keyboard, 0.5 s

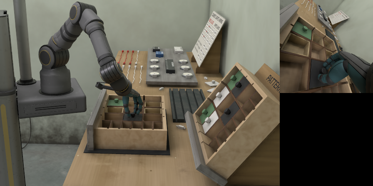R -21 520 1306, 7 100 1, 64 -5 77, 26, tips 13 20 104, 18 58 105, 4 59 105. Base. Camera 593, 0 32 95, 100 -1 0

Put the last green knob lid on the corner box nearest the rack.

> a1 r18 x1
